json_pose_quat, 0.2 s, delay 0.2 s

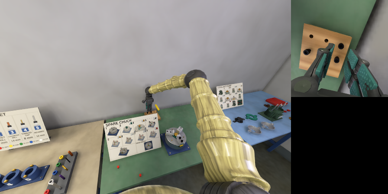R 884 -401 100, -1 2 -100, 99 -12 -2, 34. Base. Camera 132 -37 833, 76 -33 -57, -40 -92 0
{"arm": {"position": [0.884, -0.401, 0.100], "rotation": [0.010, -0.749, -0.663, 0.000], "gripper": 0.034}, "base": [0.000, 0.000, 0.000]}

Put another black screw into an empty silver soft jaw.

{"arm": {"position": [0.884, -0.402, 0.092], "rotation": [0.007, -0.749, -0.663, -0.002]}}
